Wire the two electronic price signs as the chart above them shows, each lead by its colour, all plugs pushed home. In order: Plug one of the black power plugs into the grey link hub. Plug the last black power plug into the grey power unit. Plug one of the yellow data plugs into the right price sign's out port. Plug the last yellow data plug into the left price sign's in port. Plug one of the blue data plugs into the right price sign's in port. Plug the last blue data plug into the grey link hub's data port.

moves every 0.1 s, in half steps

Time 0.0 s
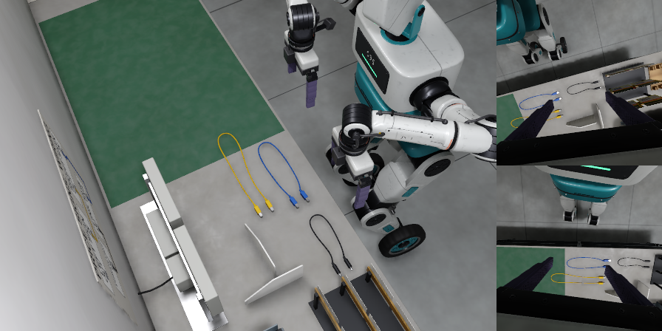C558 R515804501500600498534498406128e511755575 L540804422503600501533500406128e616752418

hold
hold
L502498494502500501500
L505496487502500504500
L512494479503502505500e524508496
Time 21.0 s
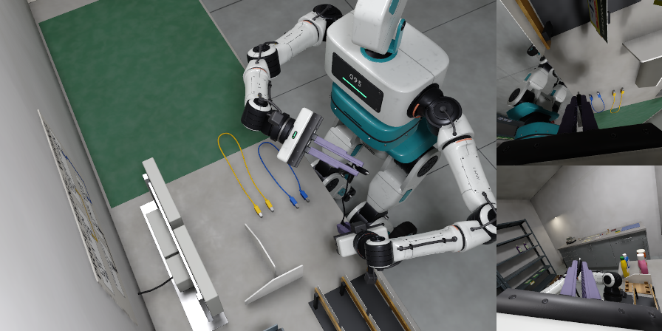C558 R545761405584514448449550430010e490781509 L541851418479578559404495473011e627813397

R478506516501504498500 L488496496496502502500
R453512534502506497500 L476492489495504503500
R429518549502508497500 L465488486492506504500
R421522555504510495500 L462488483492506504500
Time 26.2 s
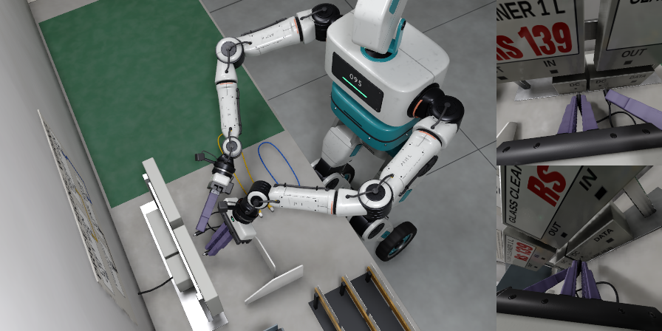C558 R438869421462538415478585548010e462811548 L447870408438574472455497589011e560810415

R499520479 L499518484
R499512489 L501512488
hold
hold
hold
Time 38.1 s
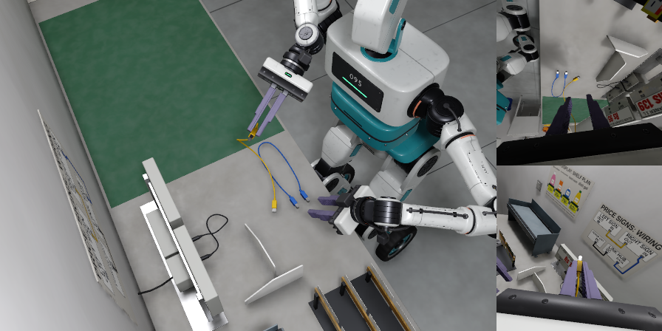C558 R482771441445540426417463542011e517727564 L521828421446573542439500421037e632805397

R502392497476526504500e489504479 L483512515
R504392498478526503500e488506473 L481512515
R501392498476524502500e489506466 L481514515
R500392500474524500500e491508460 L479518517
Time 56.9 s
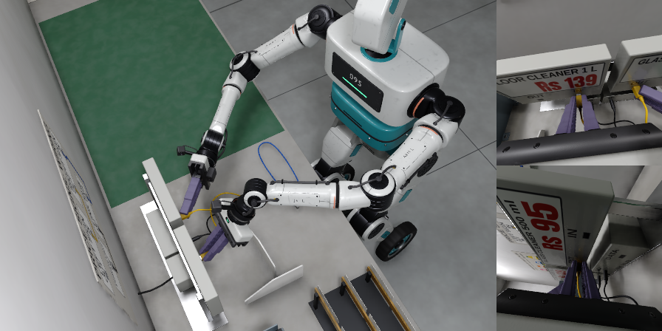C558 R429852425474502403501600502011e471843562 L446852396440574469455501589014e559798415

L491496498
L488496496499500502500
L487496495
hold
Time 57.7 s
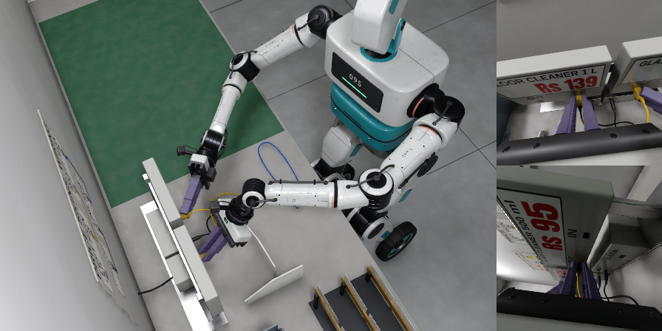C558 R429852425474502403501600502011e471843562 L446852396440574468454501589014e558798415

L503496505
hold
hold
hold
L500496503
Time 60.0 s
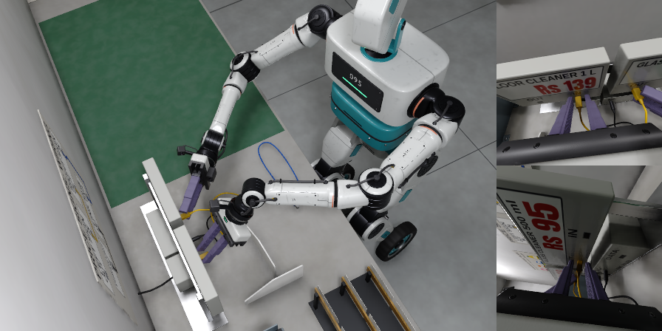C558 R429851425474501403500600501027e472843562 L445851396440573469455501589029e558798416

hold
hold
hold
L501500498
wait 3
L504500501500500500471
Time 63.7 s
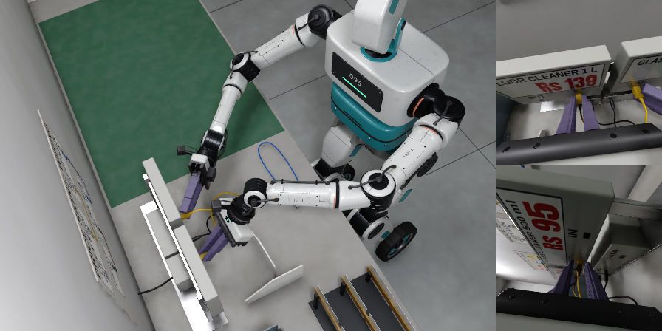C558 R429851425474501403500600501027e472843562 L446851396440574469455501589014e559798415

hold
hold
hold
hold
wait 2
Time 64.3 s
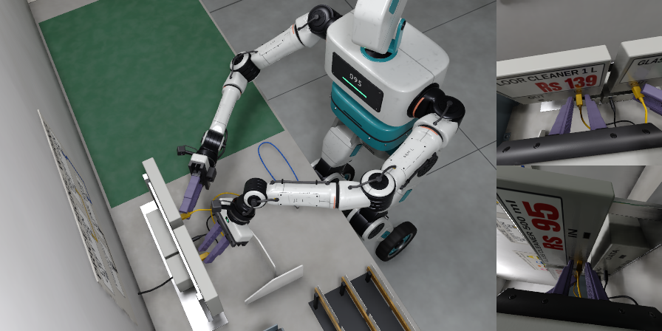C558 R429851425474501403500600501027e472843562 L446851396440574469455501589029e559798415

R508500526 L517476508
R515500555 L535452517
R525498572502498501500 L552438525503496500500e542458472
R534498577505496506500 L563442529508492499500
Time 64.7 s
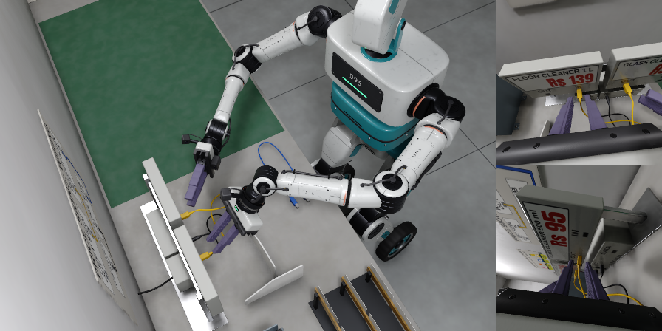C558 R433851438475502403499600503027e473846573 L455841400440574468453500588029e565793410

R548496565509492515500 L564464525517484498500
R561490545513488523500 L561488520524478498500
R563490534516488528500 L556502516527474498500
R563490529519488528500 L555502515528474497500
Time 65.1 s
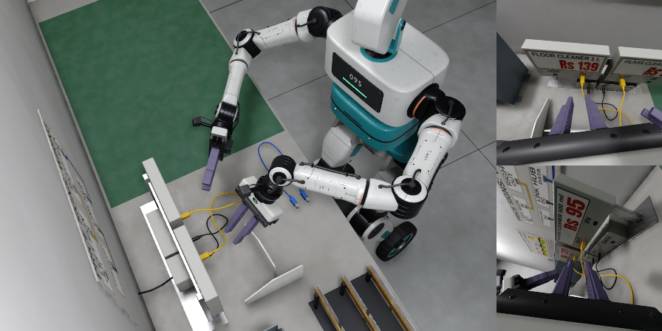C558 R444850447480508402484598511027e474843588 L466837405445578471441487579029e574790405

R562492528517486526500e495468539 L552502515528474497500
R562494525516484528500 L550502514527474498500
R560498521516484528500 L549500515527476498500
R555498517515484527500 L547502514528476497500
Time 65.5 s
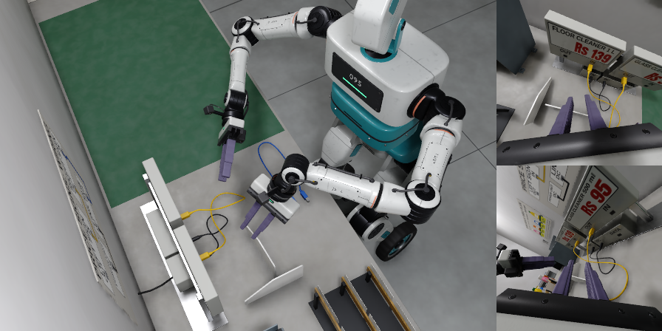C558 R459849454489518402459589521027e473836596 L479837409451585479425471560029e581790402

R552502515516484525500 L546502513526474495500e529496489
R550506511516484525500 L545502514525474497500
R549510508513482525500 L543498516527474498500
R548512504513480525500 L545500514527474498500
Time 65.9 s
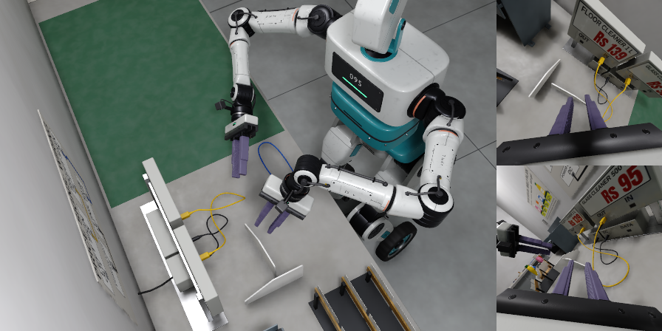C558 R470851457497527404439576524027e470828598 L488836412456589488415462536029e588790399

R543512500513480525500 L543500513527476498500
R543512500513480525500e481458488 L540500514527476498507
R543514500512478524500e483458486 L540500514527476498500
R542514502512478524500e485462483 L540500514525476497500
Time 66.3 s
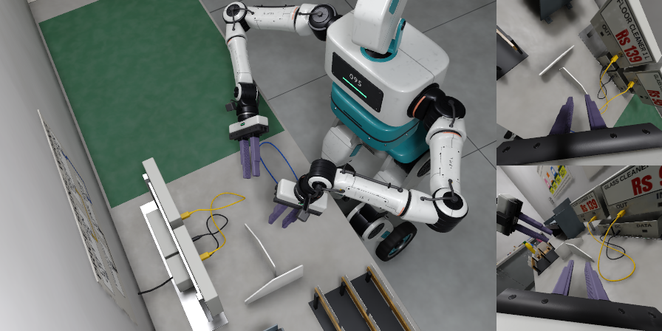C558 R477853457504535407424562520027e467819596 L496836415458590497410458514029e596792397

R543514500512478524500e485464483 L540498514525474497500
R543512500512478524500e486466479 L542498515527474498500
R540512501510476523500e487466477 L543498513527476498500
R540514501510476523500e487464475 L542498515527476498500
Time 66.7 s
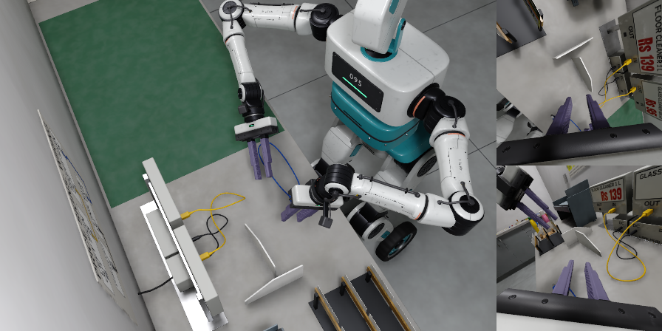C558 R487856458513545412410543508027e464812591 L506835419458591508410460485036e605794395

R537514501510476523500 L540498514527476498500
R537512501508476522500 L540500514527476498500
R540512501508474522500 L542498515527474498500
R540512501508474522500 L543496513527474498500
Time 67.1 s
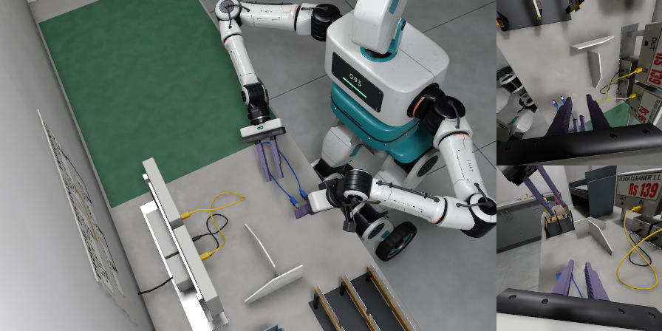C558 R494859458520553417404528495027e462805585 L513834421457589516414465462036e616797395

R537512501510474520500 L543496513527476498500
R537512501508472519500 L543496513527476498500
R537512498508472519500 L545496514525476497500
R536512500508472519500 L546496516525476497500
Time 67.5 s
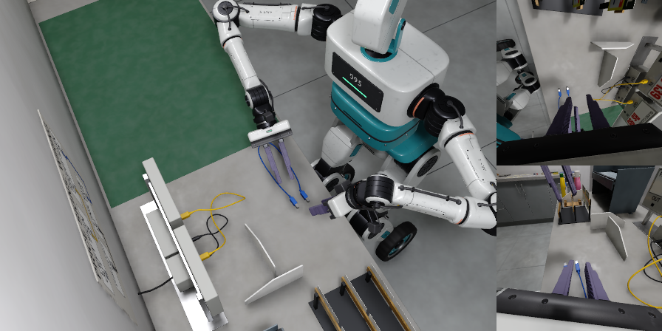C558 R502862458528561426404514476027e460799577 L523832424453585525424476440036e629799397

R537510501509472517500e498476458 L548496517527476498500
R537510501508472516500e498478460 L549496515527476498500
R533510500506474518500 L546496513525476497500
R527510501506476515500 L543496513524478498500
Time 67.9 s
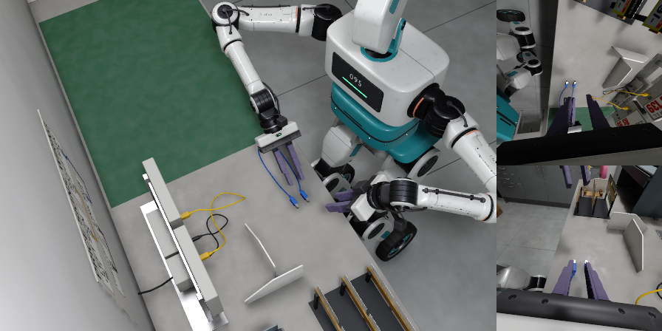C558 R510864458533570436410503457027e460795569 L533831426449580532437491423036e643800401

R522508502506482512500 L536498513518484499500
R517506501504486508500 L527498508513488500500
R510502500502492504500 L515498504508494499500
hold
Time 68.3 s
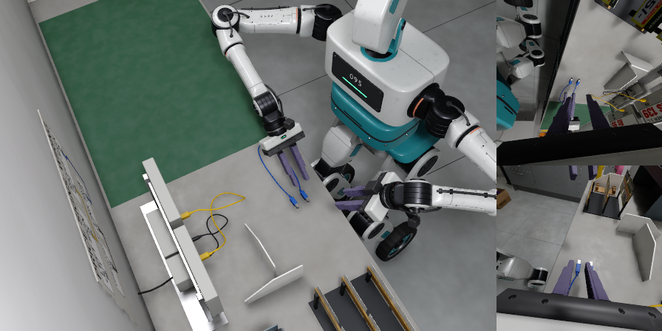C558 R514865458535574442415499447027e460794564 L539831428446576535445500417036e652801406

hold
hold
R504524495500502500500
R506548489
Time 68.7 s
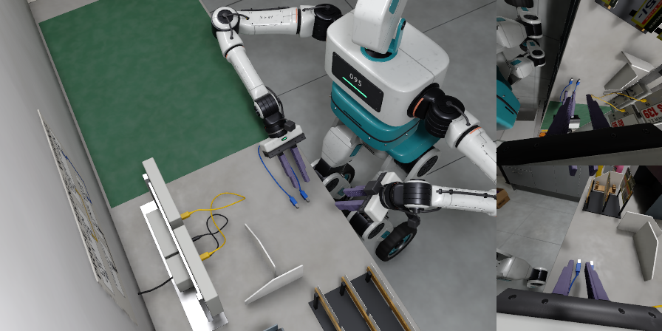C558 R514869458535574442415499447027e460795563 L539831428446576536445500417036e652801406

R507554485500502500500
R507550488
R506538492500502500500
R504528495
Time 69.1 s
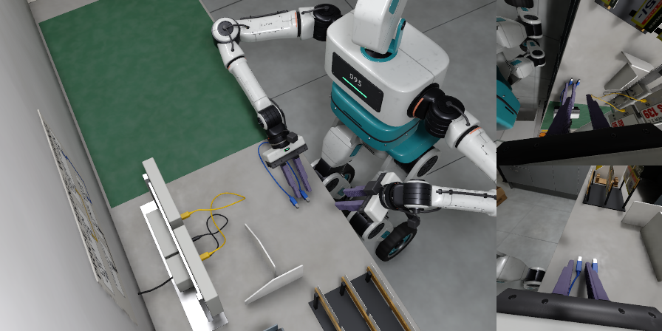C558 R516878455534574442414499449027e460800558 L539831428446576536445500417036e652801406

R502514497e501502493
hold
hold
R500500500500500500472
hold
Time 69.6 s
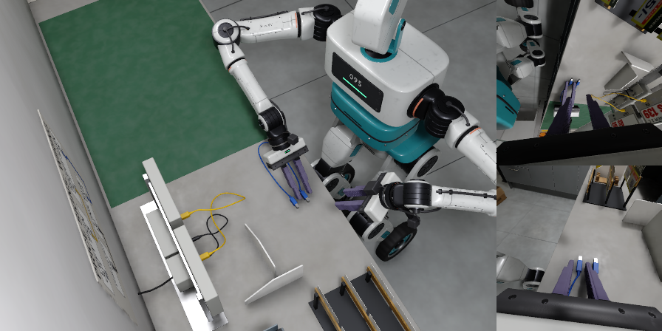C558 R516880455534574442414499449027e460801557 L539831428446576536445500417036e652801406

hold
hold
hold
hold
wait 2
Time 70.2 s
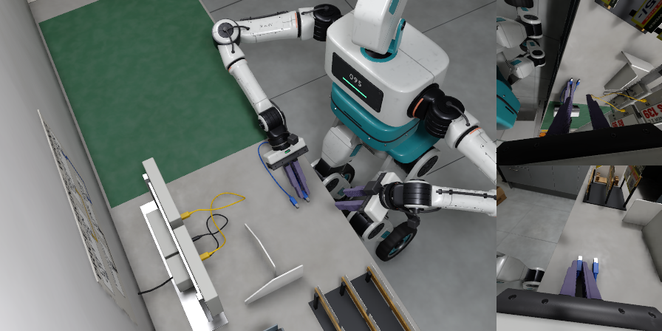C558 R516880455534574442414499449011e460801557 L539831428446576536445500417036e652801406

R498472499497506500500
R498442499497512500500
R500420497496516502500
R498408493496520502500e503458512
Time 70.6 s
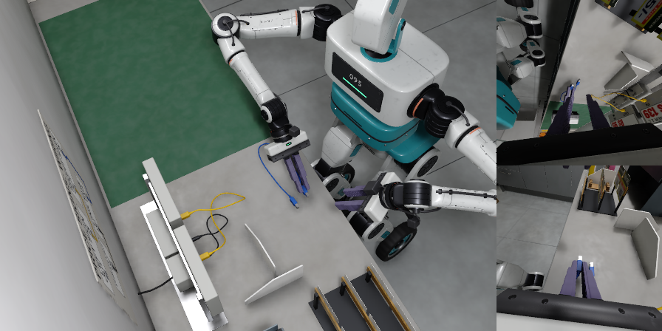C558 R515868455529573437410497456011e460796560 L539831428446576536445500417036e652801406

R493402487496524502500e504450508
R489400481495524503500e507450501
R487400477493526502500e511452493
R486400476493526502500e514448488
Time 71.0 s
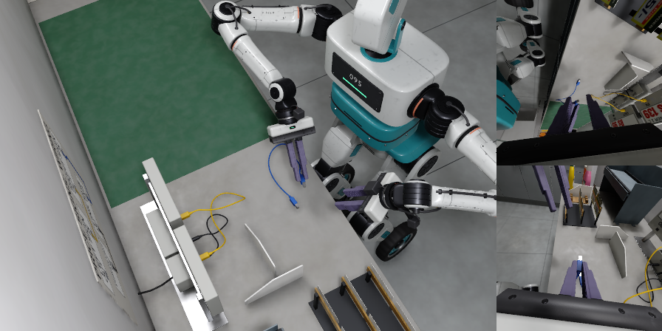C558 R513849452517571431404494471011e462785560 L539831428446576536445500417036e652801406

R483398476494526505500e518442486
R483400476494528505500e521440483
R483400476494528505500e525440481
R483400476495528503500e530440478
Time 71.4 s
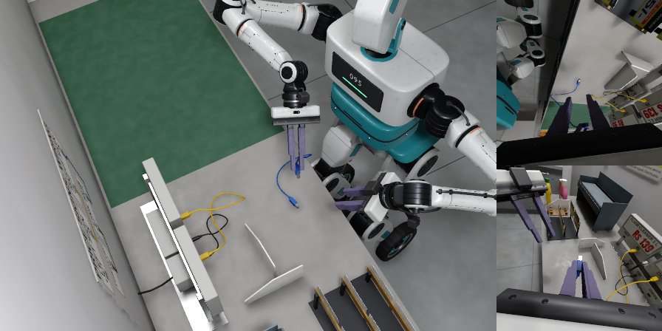C558 R509823446497567426401490495011e466772556 L539831428446576536445500417036e652801406

R484398475495528503500e533440480 L495504503
R484398475494526505500e538440481 L489508507
R484400478494528505500e542440479 L487510510
R486400482494530505500e547442476 L484510510
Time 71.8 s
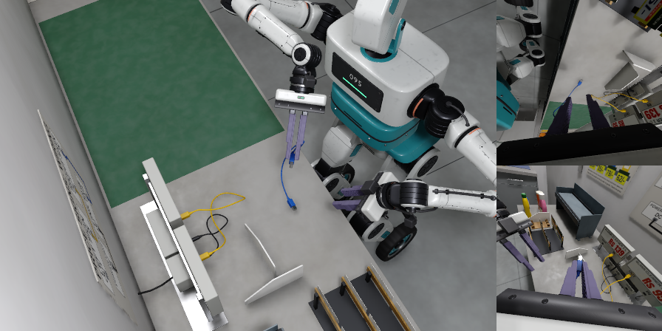C558 R506801441479564426402488517011e475759552 L537832429446576536444500417036e650801405

R490398484494530505500e552442475 L483510509
R491398485496530505500e561442474 L484510510
R491400488496532505500 L483512512
R495404491496532505500 L480512512
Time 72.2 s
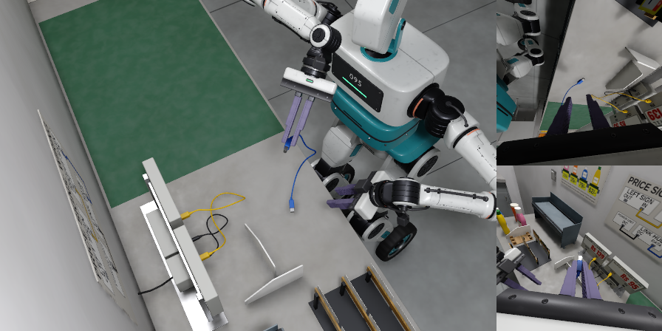C558 R504781439462561430408486537011e488746546 L534834431446576536445500417036e647801403

R495414494496528505500 L480512512
R494426498498524503500 L480514512
R494438501499520502500 L483512512497500500500
R493446502499516502500 L484510510
